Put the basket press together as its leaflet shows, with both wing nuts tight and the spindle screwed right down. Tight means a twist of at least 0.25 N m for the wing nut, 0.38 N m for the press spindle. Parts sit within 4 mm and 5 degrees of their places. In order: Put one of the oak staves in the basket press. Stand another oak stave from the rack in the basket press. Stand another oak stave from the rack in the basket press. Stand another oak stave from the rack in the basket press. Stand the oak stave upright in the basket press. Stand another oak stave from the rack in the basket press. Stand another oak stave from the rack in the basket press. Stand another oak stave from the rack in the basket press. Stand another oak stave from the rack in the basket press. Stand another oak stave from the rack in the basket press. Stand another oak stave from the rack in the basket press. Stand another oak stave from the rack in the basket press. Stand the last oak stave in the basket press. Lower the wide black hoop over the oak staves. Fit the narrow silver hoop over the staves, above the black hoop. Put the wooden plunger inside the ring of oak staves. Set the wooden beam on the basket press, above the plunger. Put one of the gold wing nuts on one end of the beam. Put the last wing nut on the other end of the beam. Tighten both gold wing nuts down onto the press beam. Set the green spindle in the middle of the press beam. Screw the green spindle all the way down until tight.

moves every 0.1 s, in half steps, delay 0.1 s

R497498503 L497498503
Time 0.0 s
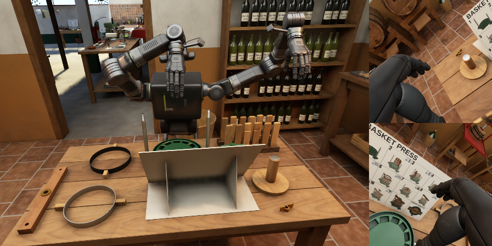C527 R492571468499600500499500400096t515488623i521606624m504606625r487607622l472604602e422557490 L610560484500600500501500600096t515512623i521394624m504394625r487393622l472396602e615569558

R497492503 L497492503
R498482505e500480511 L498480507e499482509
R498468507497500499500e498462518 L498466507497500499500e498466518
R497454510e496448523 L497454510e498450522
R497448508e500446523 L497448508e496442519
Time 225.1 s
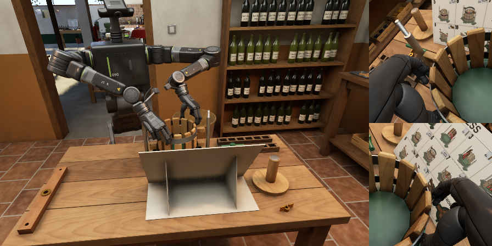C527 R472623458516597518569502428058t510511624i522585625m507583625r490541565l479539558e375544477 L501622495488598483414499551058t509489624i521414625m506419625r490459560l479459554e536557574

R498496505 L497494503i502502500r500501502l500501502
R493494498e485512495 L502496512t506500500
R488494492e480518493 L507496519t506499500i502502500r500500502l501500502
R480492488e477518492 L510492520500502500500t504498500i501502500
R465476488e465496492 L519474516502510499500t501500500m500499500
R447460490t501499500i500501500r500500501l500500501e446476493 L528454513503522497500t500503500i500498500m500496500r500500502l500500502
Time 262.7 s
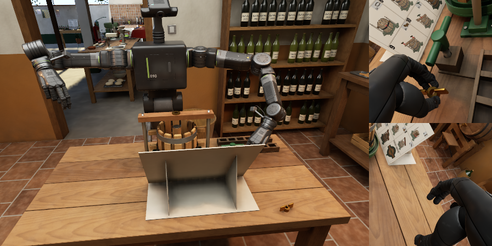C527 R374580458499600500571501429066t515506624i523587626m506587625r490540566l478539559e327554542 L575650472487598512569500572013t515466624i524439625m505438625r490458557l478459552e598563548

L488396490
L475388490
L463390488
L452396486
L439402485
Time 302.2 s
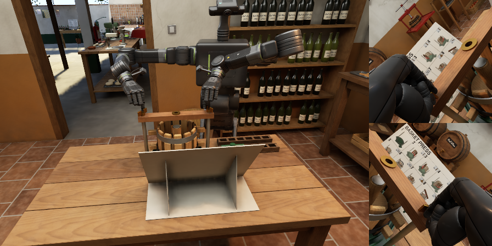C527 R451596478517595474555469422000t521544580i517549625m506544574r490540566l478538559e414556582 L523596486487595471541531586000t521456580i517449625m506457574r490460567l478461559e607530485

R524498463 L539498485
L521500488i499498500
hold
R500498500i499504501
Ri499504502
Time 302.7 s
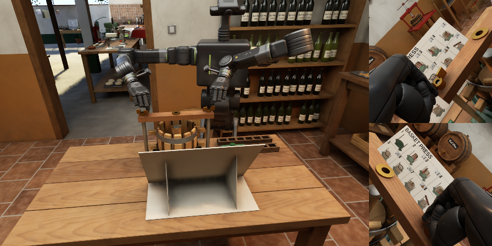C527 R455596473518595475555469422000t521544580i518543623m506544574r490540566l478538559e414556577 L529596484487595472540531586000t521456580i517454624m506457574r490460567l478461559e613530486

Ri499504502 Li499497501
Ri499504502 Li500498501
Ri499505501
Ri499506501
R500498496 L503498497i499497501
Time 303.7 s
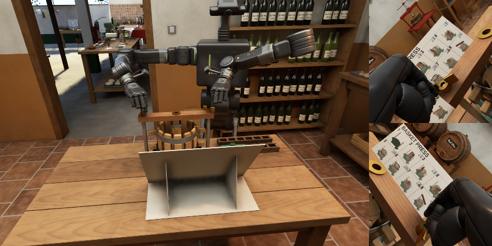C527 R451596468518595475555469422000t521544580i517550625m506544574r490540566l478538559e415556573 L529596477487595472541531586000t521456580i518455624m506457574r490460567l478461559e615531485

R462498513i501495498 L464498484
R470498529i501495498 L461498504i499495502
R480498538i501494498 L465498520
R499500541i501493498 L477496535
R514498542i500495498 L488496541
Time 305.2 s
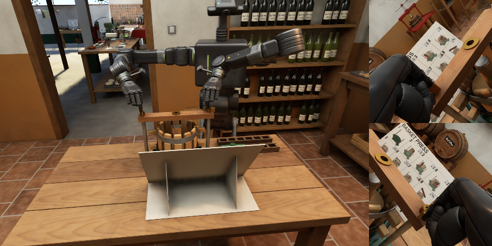C527 R447597477516595473554469422000t521543581i518543623m506544574r490540566l478538559e414557585 L521596484487595472541531586000t521456580i516436628m506457574r490460567l478461559e606530485

Ri499504501 Li503525493
Li503526492
Ri499505501 L524498512i503527491
Ri499506502 L531498514i503528491
Li503529490
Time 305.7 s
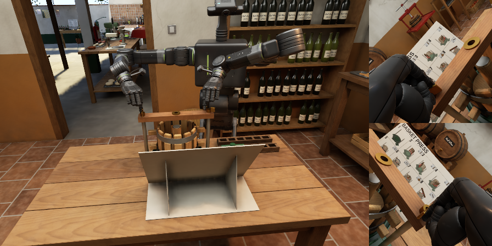C527 R447597477516595473553469422000t521543581i518543623m506544574r490540566l478538559e414557585 L522596484487595472541531586000t521456580i518438628m506457574r490460567l478461559e608530485

Ri499507502
Li506532489
Ri498508503 L525502514i506533488
Ri498509503 L527502515i507534487
L535502512i507534487
Ri498507502 L541502512i507534487
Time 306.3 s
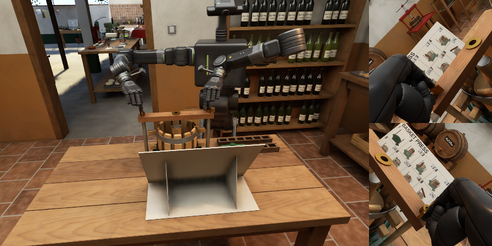C527 R447596477516595473553468422000t521544580i518543623m506544574r490540566l478538559e414557585 L522596483486595471541532586000t521456580i515439628m506457574r490460567l478461559e609530485

Ri498509503 L539504513
Li507532487
L511506511i505521489
Ri498511503 Li500501500
Ri498512503 Li499494503
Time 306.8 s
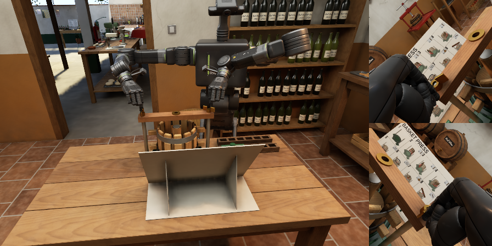C527 R447596477516595473554469422000t521544580i518544623m506544574r490540566l478538559e414557585 L527596485487595472540531586000t521458581i519464619m506457574r490460567l478461559e611530486

Ri498513504 Li499493503
Ri498512503 L511498500i499496502
L511498500i499496502
Ri498512504 Li499495502
Ri497514505
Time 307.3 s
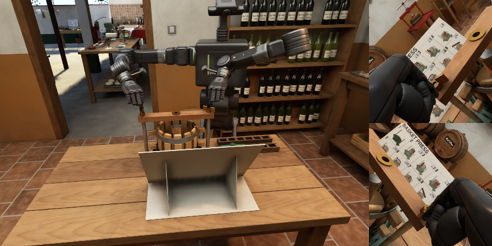C527 R447596478516595473554469422000t521544580i518543622m506544574r490540566l478538559e414557585 L527596484487595472540531586000t521456580i517454624m506457574r490460567l478461559e612530485

Ri497515505
Ri497514504
Ri497515504 L510496498
L519496488
L522496479
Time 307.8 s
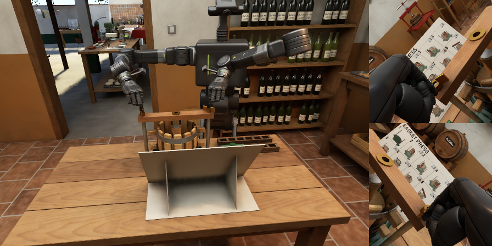C527 R447596478516595473554469422000t521544580i518543622m506544574r490540566l478538559e414557584 L528596484487595472541531586000t521456580i517452625m506457574r490460567l478461559e614531486

Ri497515505 L519498471
L509498469e505496502
Ri498514504 L499498470
Ri498513504 L492498473
L488498475
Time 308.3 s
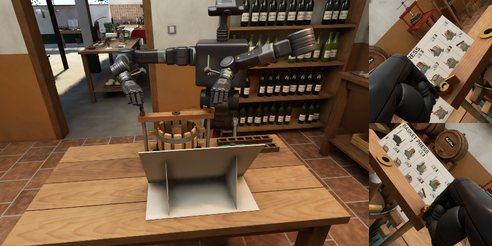C527 R447596478516595473554469422000t521544580i518544623m506544574r490540566l478538559e414557584 L529596477488595472541530586000t521456580i519461621m506457574r490460567l478461559e618531486

L485498478i498487505
Ri498511504 L482498481i497483507
Ri498511503 L481496484i496480508
Ri498510503 Li496478508
Ri498510503 Li496475509
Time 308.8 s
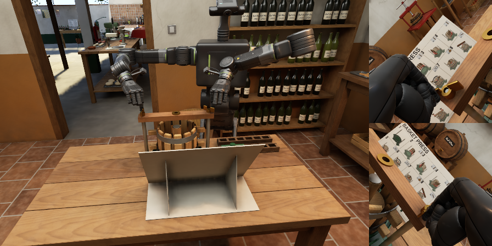C527 R448596478515595473554469422000t521544580i518543622m506544574r490540566l478538559e414557584 L529596475488595472541530586000t521458581i520467618m506457574r490460567l478461559e617531486

Ri498511504 Li495473509
Li495473509
R529500502i498510504 L489496489i495473509
R514500503i498509503 L501496497i495472509
R500500500i499507502 L509496507i495468509
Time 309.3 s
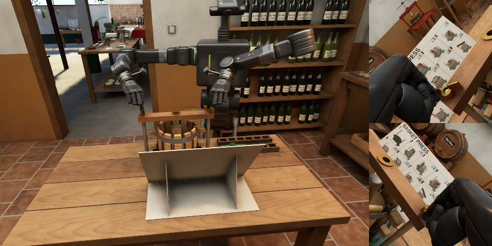C527 R447596478516595473554469422000t521544580i518544623m506544574r490540566l478538559e414557584 L529596476487595472541531586000t521458581i519464620m506457574r490460567l478461559e617531486

R488500490i499505502 L513496517i495469508
R483494483i499505502 L511492517i496473506
R488482485i500497499 L503480507i497479503e491482505
R495472493i501497499 L499470498i497482502e499474509
R502470499 L497466497i497484501
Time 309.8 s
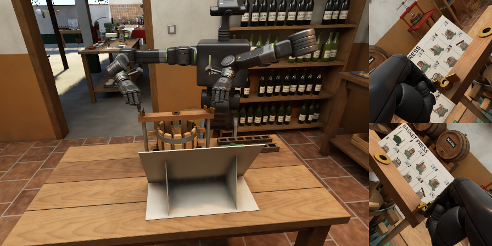C527 R445594476517595474555469422000t521544580i517547624m506544574r490540566l478538559e414556582 L531595480488595472541530586000t521456580i516443627m506457574r490460567l478461559e617529487

R516472502i500502501 L510468494i498486501
R541468501501502502500 L537472486i499493501
R570466499503506503500 L570478482502502499500i501509499
R597466495506514504500e501484474 L596480476506506498500i502512498e623496541
R610474490508520505500e502478454 L605482472507512497500i502510498e640502557
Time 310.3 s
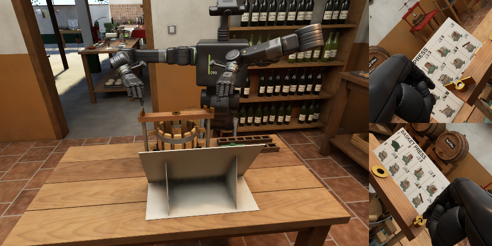C527 R454587476515596475553471420000t521544580i518548625m506544574r490540566l478538559e414555580 L540588477488595473541530586000t521456580i515441627m506457574r490460567l478461559e634527492

R616480483511522506500e508474433 L607484472510518494500i501508498
R614492480513522506500e514472413 L606488474514520492500i501506498
R610498473512522504500e522466401 L604486475514522492500
R609506471512522504500 L604486475513522491500
R609510471512524504500 L605486472512522491500
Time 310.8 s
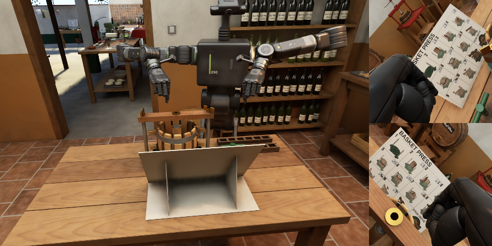C527 R482584471506598483538482409000t521544580i518548625m506544574r490540566l478538559e419547557 L567585471489598485557518580000t521456580i517453624m506457574r490460567l478461559e667532513

R608516474512524504500 L605488472511522489500i500501500
R608522474512522504500 L603490473511522489500
R604530475512522504500e575476390 L602492476513522489500i500499500
R600538476511522502500 L604492479510522488500i500499500
R598546482511520502500 L605492483508518488500
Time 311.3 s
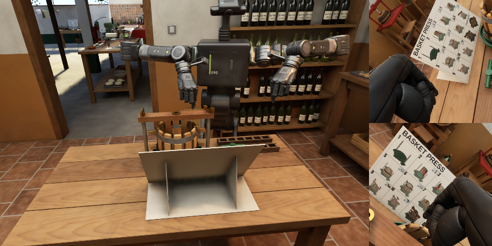C527 R510591465500600494520494402000t521544580i518548625m506544574r490540566l478538559e437541528 L595582464496600497572505570000t521456580i518454624m506457574r490460567l478461559e679542528

R595556485509518501500 L605492488
R588560490504512500500e586522428 L605488489501504497500i500498501
R585566497502506499500e578526442 L607490493e520532546
R579570506e572532453 L599490496
R575574512 L580488497
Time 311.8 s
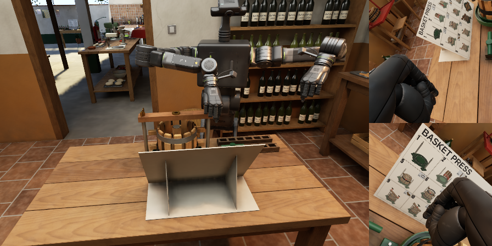C527 R534606461499600500508500400000t521544580i518548625m506544574r490540566l478538559e458547510 L623581461499600500576501565000t521456580i518453624m506457574r490460567l478461559e684550539

R569584523 L555496498
R563586529 L525498497
R553582533e553550477
R540572532 L496496501
R525550525
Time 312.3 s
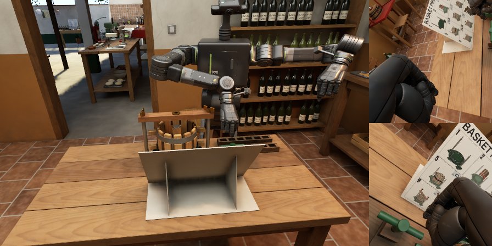C527 R550628468499600500508500400000t521544580i518548625m506544574r490540566l478538559e473560503 L633580460500600500576500565000t521456580i518452625m506457574r490460567l478461559e685552541

R512522515
hold
hold
hold
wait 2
R496498501 L494498502
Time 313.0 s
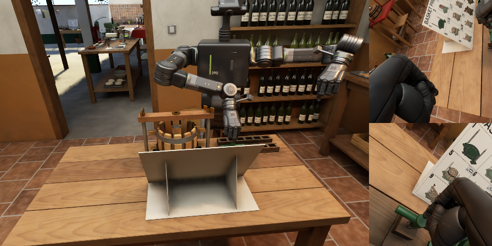C527 R553633470499600500508500400000t521544580i518548625m506544574r490540566l478538559e474562503 L633580460500600500576500565000t521456580i518452625m506457574r490460567l478461559e685552541

R493498503 L491498504
hold
R496498501
hold
hold
hold
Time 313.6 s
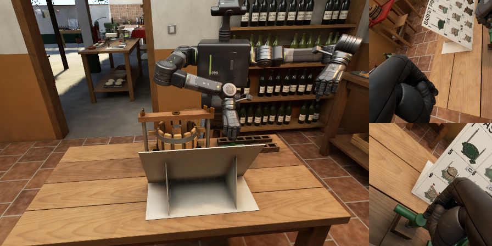C527 R552633470499600500508500400000t521544580i518548625m506544574r490540566l478538559e474562503 L632580460500600500576500565000t521456580i518452625m506457574r490460567l478461559e685552540

Rt500500506i499507502m500500503
Rt498493527i499525505m499504520
Rt496470542i502542503m499522540
Rt495452535i504547498m500547545l501500500
Rt496452515i506532496m501557528
Rt499472501i505518496m501537509
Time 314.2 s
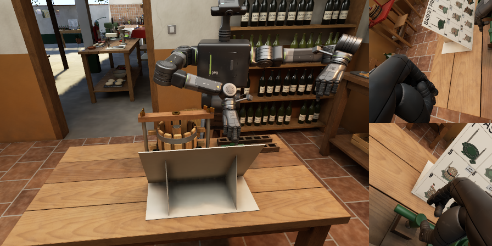C527 R552633470499600500508500400063t516508625i520595627m505576623r490540566l478539559e474562503 L632580460500600500576500565000t521456580i518452625m506457574r490460567l478461559e685552540

Rt500487498i503507498m501519500
hold
hold
hold
R496496501t500507502i500497501m500498500
R494496502t500513502i500491501m500492500
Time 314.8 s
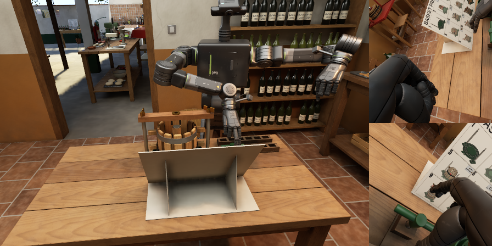C527 R552633470499600500508500400096t515488623i524605624m506606626r490540566l478538559e473562503 L632580460500600500576500565000t521456580i518452625m506457574r490460567l478461559e685552540

R496510501t499515501i500489501m500489500
R499530503t499511500i500489500m500489500
R499540503t500508500i500490500m500489500
R498536501t500510500i500489500m500488500
R498520501t500511500i500489500m500488500
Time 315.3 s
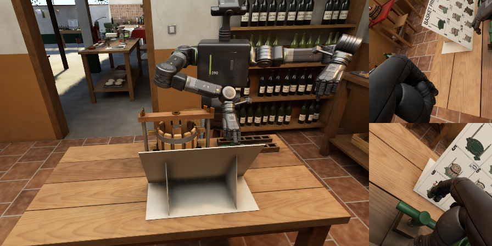C527 R552639470499600500508500400068t515506625i523588626m506590626r490540566l478538559e474567503 L632580460500600500576500565000t521456580i518452625m506457574r490460567l478461559e685552540

R499506503t500510500i500490500m500488500
Rt500503499i500499499m500497499l500501500
Rt501518496i500491498m500490497r500500498l501501498
Rt500501500i500497500m500497500r500500499l501500500
Rt501508499i500494500m500495500
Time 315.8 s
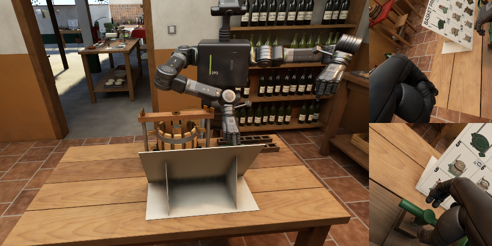C527 R552640470499600500508500400036t515524623i523575624m506574624r490540565l479539558e474568503 L632580460500600500576500565000t521456580i518452625m506457574r490460567l478461559e685552540

Rt500493501i500501501m500502501r500500501l500500501
hold
hold
hold
hold
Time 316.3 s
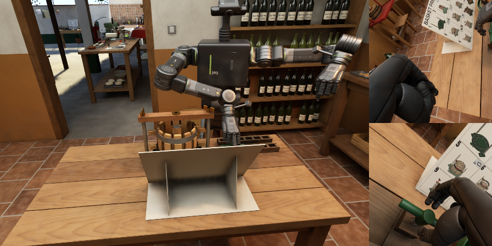C527 R552640470499600500508500400041t515519624i523575626m506575625r490540566l479539559e474568503 L632580460500600500576500565000t521456580i518452625m506457574r490460567l478461559e685552540

R499498503502498499500t500502500i500498500m500499500
Rt500505500i500495500m500496500
Ri500495500
Rt500504500i500494500m500496500
Rt500503500i500494500m500496500
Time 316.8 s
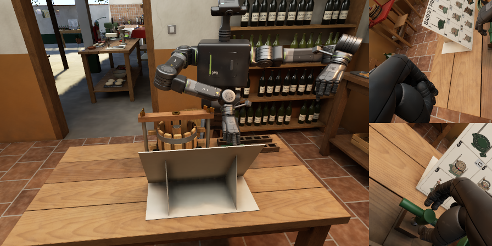C527 R552640470500600501509501400033t515523624i523570626m506572625r490540566l479539559e474568503 L632580460500600500576500565000t521456580i518452625m506457574r490460567l478461559e685552540

R499500503t500503501i500494500m500496501
Rt500503500i500494499m500496500
Rt499504500i500494500m500495500
Rt499505500i500495500m500495500
Rt499500500i500501500m500495500
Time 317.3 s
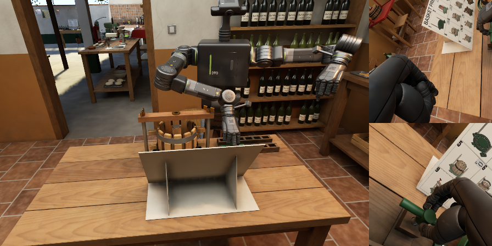C527 R552641470499600501509501400022t515526625i524562626m506565625r490540566l479539559e474568503 L632580460500600500576500565000t521456580i518452625m506457574r490460567l478461559e685552540

Rm500495500
R498498501t501507498i500495499m500498499
Rt502517496i499490498m500495498r500500498l500500498
R498494501t502518496m500495497r500500497l501500497
R499472503t502518495i498491497m500493497r500500497e501476497
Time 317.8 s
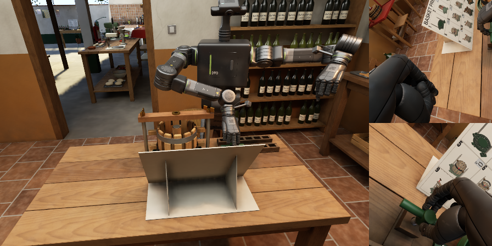C527 R552641470499600501509501400019t515528624i524561626m506562626r490540565l479539558e474568503 L632580460500600500576500565000t521456580i518452625m506457574r490460567l478461559e685552540

R499448503t502518494i498490496m499492496r500500497l501501497
R498436501t502520494i498488496m499491496r500500497
R498442501t502523492i498487495m499490495r500500497l500500498
R498462501t503525492i497486495m500489495r500500497l500500498
R499484503l500500498
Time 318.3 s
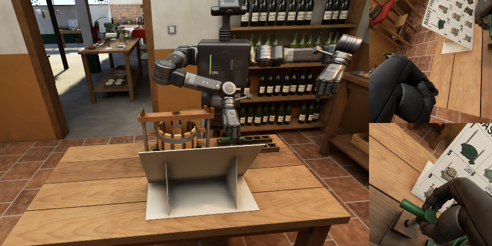C527 R552629470500600500509500400018t514529624i525560626m506562625r490540560l479540554e472560503 L632580460500600500576500565000t521456580i518452625m506457574r490460567l478461559e685552540

R499496503r500501497l500501498
Rl500501498
R497492499
R485470489r499501499l500501499
R470442477e473460508
